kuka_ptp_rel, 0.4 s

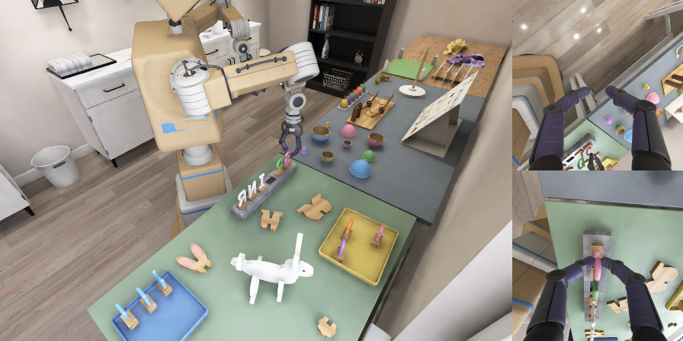R joints 100 2 -128 90 -57 12 -127, 371 -134 859, -5 -7 -100, 56 -83 3, 6, tips 0 -11 146, 0 11 147. L joints 107 42 -111 134 -73 -19 0, 369 262 958, 35 -2 -94, 94 1 35, 23, tips 0 20 146, 0 -20 147. Torso joints 534. Base. Camera -12 -940 1547, 21 72 -66, 95 -30 -2

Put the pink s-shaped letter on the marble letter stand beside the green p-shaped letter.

R: PTP_REL {A1 -3.61, A2 -0.20, A3 1.75, A4 -3.73, A5 -2.63, A6 -1.16, A7 -2.89}
R: GRIP(0.0)
L: PTP_REL {A1 -1.30, A2 -0.11, A3 -0.54, A4 -0.55, A5 0.63, A6 -1.43, A7 -0.59}
SET_torso({t1 7.2})
